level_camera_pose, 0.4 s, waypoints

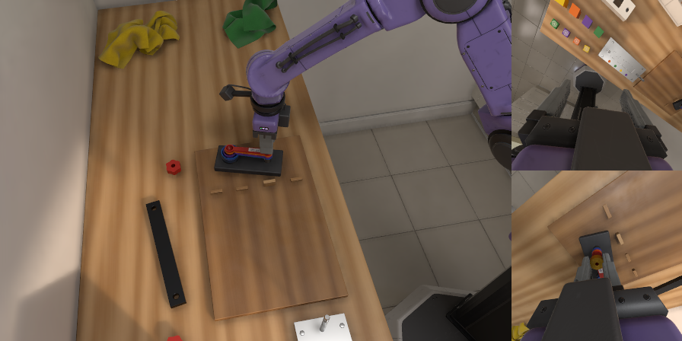R 10 753 595, 0 100 0, -16 0 -99, 24. L 204 503 -16, 0 100 0, -59 0 81, 94. Base. Camera 848, -2 82 57, 100 2 0
R502688399500600500484500401024 L551626246500600500441500581094 B500500500

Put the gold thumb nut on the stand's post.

R503690399500600500484500401000
